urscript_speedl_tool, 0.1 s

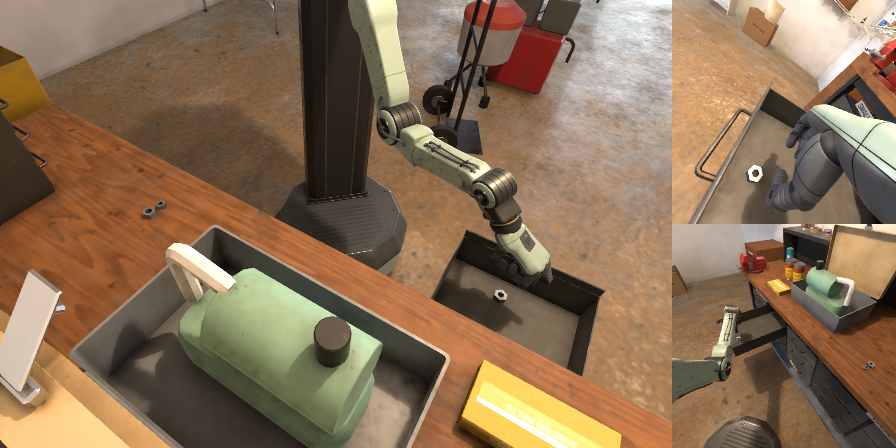R 456 803 548, 0 100 1, 75 1 -66, 25, tips 22 26 128, 22 87 131, 8 53 90, -13 48 80. Camera 920, 2 75 66, 100 -3 0

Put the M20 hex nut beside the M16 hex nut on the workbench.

speedl(in_tool([0.001, 0.005, 0.208, 0.00, 0.00, 0.00]), a=5)
rq_move(200)
set_thumb([0.000, 0.000, 0.000])
set_index([0.000, 0.000, 0.000])
set_middle([0.000, 0.000, 0.000])
set_ring([0.000, 0.000, 0.000])
